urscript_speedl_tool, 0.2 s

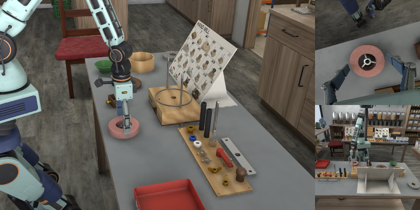R -114 688 1080, 1 100 0, -27 0 96, 126. Base. Camera 1521, 1 49 87, 100 -2 0

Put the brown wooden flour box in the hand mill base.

speedl(in_tool([0.012, 0.066, -0.090, 0.02, -0.06, -0.08]), a=5)
rq_move(96)
set_base([0.000, 0.000, 0.00])
